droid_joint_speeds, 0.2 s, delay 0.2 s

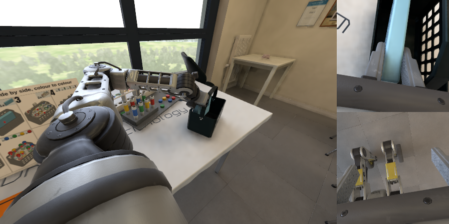R joints 108 49 -71 112 -65 115 -110, 351 -198 1047, 0 0 -100, 0 -100 0, 110. L joints 99 86 -102 124 -131 64 71, 469 395 892, 67 19 -72, 35 -93 7, 24. Torso joints 302. Base. Head 58 36. Camera 87 74 1191, 43 69 -59, 85 -53 0

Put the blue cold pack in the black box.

[0.00, 0.00, 0.00, 0.00, 0.00, 0.00, 0.00, 0.00, -0.05, -0.02, -0.02, -0.05, 0.04, -0.09, -0.06, 1.00, 0.000, 0.000, 0.000, 0.00, 0.00, 0.00]
